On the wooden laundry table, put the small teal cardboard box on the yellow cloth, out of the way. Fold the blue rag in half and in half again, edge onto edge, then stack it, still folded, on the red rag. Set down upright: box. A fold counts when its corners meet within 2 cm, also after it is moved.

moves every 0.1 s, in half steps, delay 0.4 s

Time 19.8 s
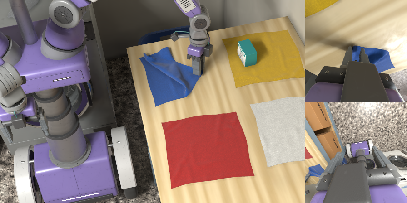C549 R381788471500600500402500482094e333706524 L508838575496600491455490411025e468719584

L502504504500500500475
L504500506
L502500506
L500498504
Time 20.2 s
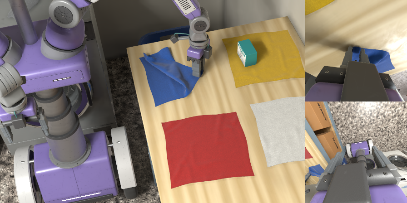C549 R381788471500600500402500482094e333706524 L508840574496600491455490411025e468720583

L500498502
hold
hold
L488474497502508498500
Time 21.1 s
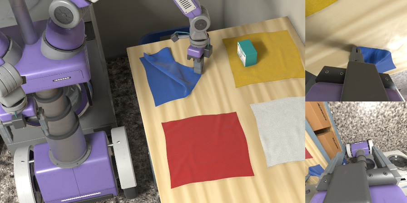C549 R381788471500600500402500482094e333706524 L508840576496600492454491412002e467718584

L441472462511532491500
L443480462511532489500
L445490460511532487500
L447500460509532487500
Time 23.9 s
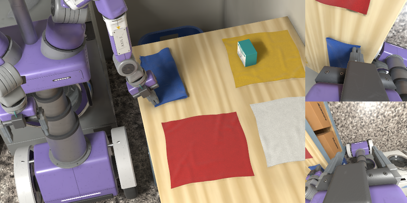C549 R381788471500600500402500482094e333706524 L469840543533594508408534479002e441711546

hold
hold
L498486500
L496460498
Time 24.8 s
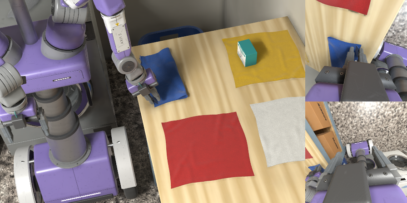C549 R381788471500600500402500482094e333706524 L469837543533594508408534479016e438707548

L518492505492440505500
L518494503490440505500
L518494501490442507500
L518494503490442507500
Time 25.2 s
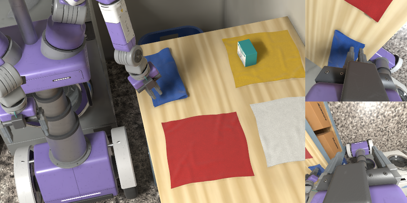C549 R381788471500600500402500482094e333706524 L471830543527595513419530449016e438703554

L518494503490440505500
L518492501490440505504
L518492499490442507500
L518494499492444507505
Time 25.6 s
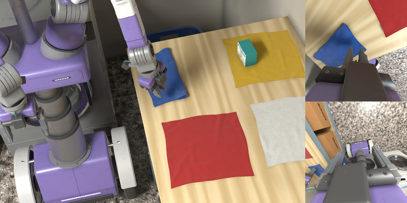C549 R381788471500600500402500482094e333706524 L475829543516597516448523417021e444704559

L518494501492448505500
L514496499494460502500
L508496499496474502500
L502498500498486502500
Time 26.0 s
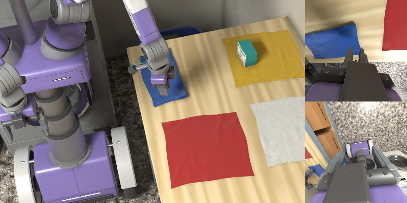C549 R381788471500600500402500482094e333706524 L479827543505599514489515402021e448705563

L502500500498494500500
hold
hold
hold
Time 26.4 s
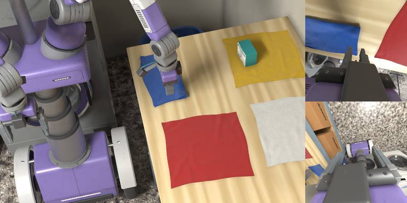C549 R381788471500600500402500482094e333706524 L482826543498599510520511403026e450706564

L494520502500498500500
L488542505500494500500
L484556503500494500500
L486560503500494500500
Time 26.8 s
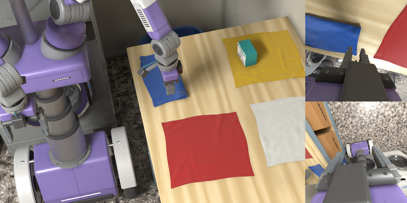C549 R381788471500600500402500482094e333706524 L482826543498600509522510403026e450706565

L492548503
L496530502
L498516500
L498506502
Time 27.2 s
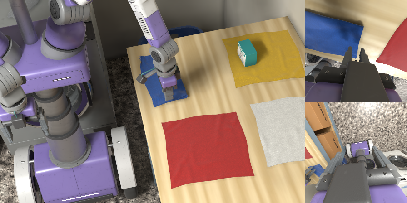C549 R381788471500600500402500482094e333706524 L479835544497600510526510404026e452710561

L498502506
L499502510
L497502514
L497500512
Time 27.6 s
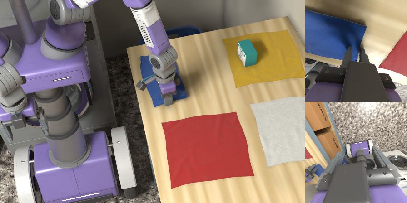C549 R381787471500600500402500482094e333706524 L478841544498600509527510404026e455715557

L497494510
L499488508
L499484508
L499486508
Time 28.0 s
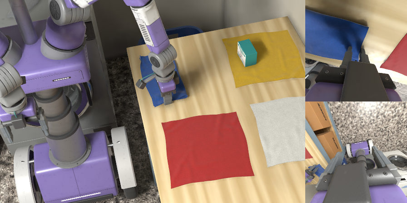C549 R381788471500600500402500482094e333706524 L478841546498600509527509404026e455714558

L498494506
L498500504
L498508504
L500514502500500500486
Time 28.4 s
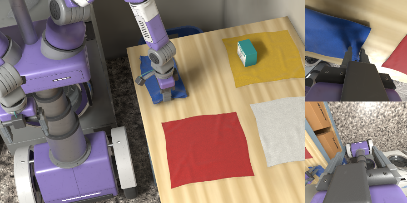C549 R381788471500600500402500482094e333706524 L478839548498600509527510404026e454712559

L500510498
L502504496500500500474
L502500494
L502500494
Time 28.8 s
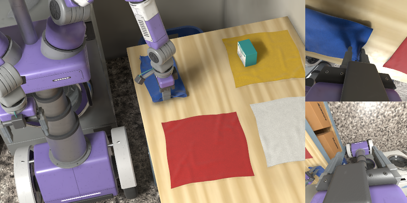C549 R381788471500600500402500482094e333706524 L477840549497600509527510404026e454712560

L502498496
hold
hold
hold
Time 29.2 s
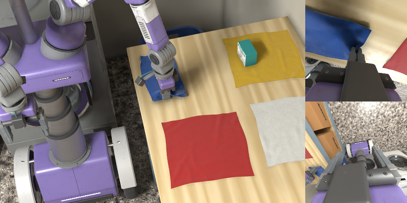C549 R381788471500600500402500482094e333706524 L478840548497600509527510404003e455713559

L498492506492500499500
L497484512484502495500
L496472524475502494500
L492464531472500494500
L492466529475500494500
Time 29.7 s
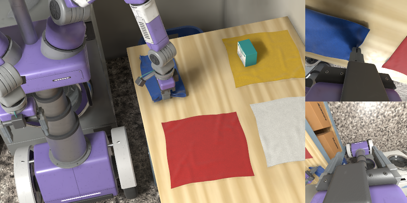C549 R381788471500600500402500482094e333706524 L478840548497600509527510404003e454713559

L494474525482500495500
L496478522484502497500
L496478522484502497500
L496482522486500497500
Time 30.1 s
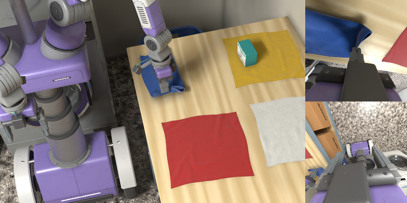C549 R381788471500600500402500482094e333706524 L477835552502600493526493404003e454706573

L495486520490500497500
L495488518490500497500
L497486518490500497500e487494541
L497486520490500499500e485494539
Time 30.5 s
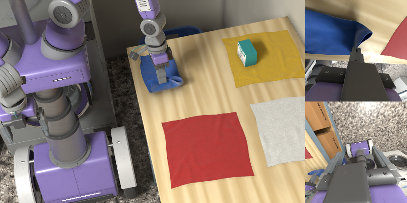C549 R381788471500600500402500482094e333706524 L476830557504598481525481405003e452702589

L495488520490502499500e485496541
L494488527490502499500e482494533
L492490533492502499500e481488511
L492490535492500497500e481486493
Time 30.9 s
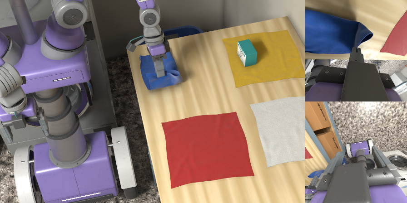C549 R381788471500600500402500482094e333706524 L474826562507596473525472407003e449701598

L494490534490500497500e481488489
L495490538490502497500e486492495
L488498557486502497500e497502514
L483510577482502497500e513514537
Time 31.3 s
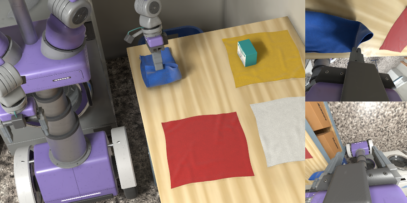C549 R381787471500600500402500482094e333706524 L473823568508594466523465409003e446699604

L482526584482502495500e526532560
L483538577486504495500e533542570
L486540559490504497500e530544562
L491532539492502497500e523538544
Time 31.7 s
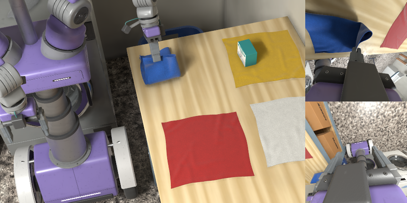C549 R381788471500600500402500482094e333706524 L472821575509591460522459412003e443697604

L495518520e514522521
L499506508498500500500e508508505
Le504502500
hold
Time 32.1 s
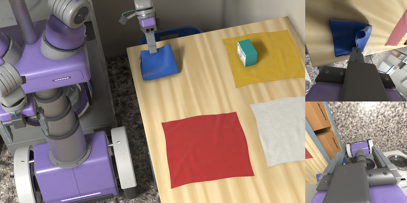C549 R381787471500600500402500482094e333706524 L468829593511584447519446418003e449705617

hold
hold
hold
L497508510494500498500e507514512
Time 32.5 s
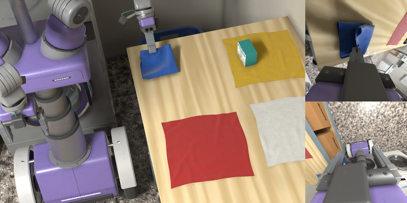C549 R381787471500600500402500482094e333706524 L467831596512583445518444419003e451708620

L493514521490500497500e516528523
L494520523488500497500e520534527
L495522520490500497500e522536523
L497526514e523534514
L499526510e523528506
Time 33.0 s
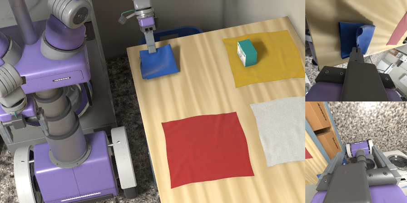C549 R381788471500600500402500482094e333706524 L467832598512581443518442421003e452709621

L498516504
hold
hold
L500500500
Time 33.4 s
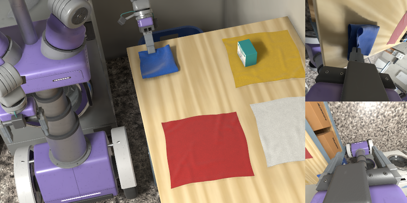C549 R381787471500600500402500482094e333706524 L466837602514578438517437424003e456717625

L500500500500500500516
hold
L500500500
hold
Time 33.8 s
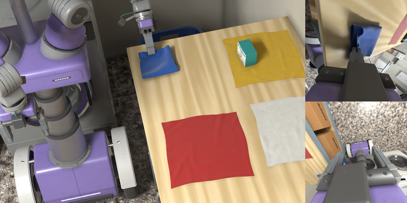C549 R381788471500600500402500482094e333706524 L466838602514578439517437424003e458719626

hold
hold
L500498502
L499478508e498484478
L499458508504500502500e493464454
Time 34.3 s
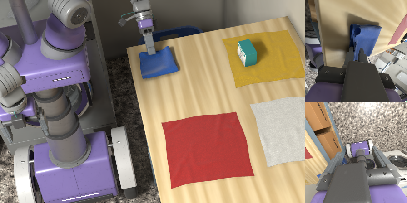C549 R381788471500600500402500482094e333706524 L466838602514578439517437424018e458719626

L511458481520502505500e484440419
L523470454537502509503e469428400
L528480440545500511500e459436409
L528488440545500511500
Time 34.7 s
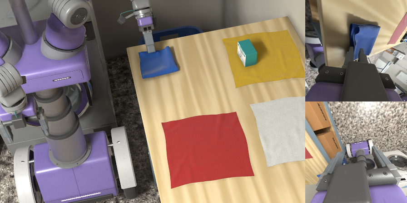C549 R381788471500600500402500482094e333706524 L465835603514578439517438424019e458717624

L524490448539500509505
L519492461528498506500
L516494469522498502500
L514496471520498505500
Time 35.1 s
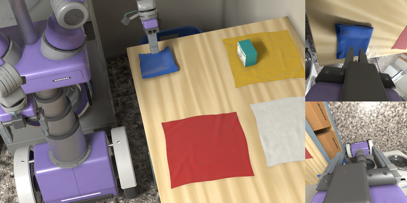C549 R381788471500600500402500482094e333706524 L470829593508592462520462410019e452704605

L514494471520500505500
L516494471520500505500
L514494471520498505500
L510496477516500503500
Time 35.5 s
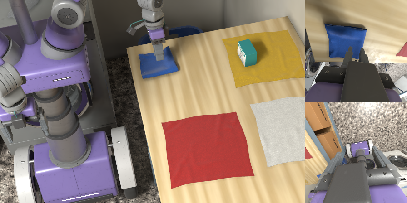C549 R381788471500600500402500482094e333706524 L474827585504598483521483404024e447699596

L505498490508500501500
L500500498
hold
hold
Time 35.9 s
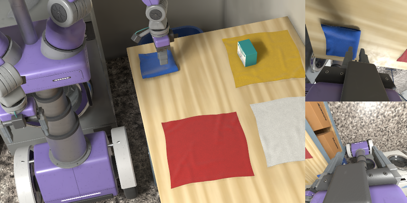C549 R381788471500600500402500482094e333706524 L477826579501600498521498402024e447699587

L498504498
L494524496500498500500
L488546495500496500500
L488558495500496500500
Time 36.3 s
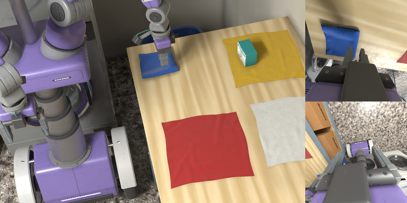C549 R381787471500600500402500482094e333706524 L477826578500600500521500402024e447699585

L492558497
L496542498500498500500
L498526500
hold
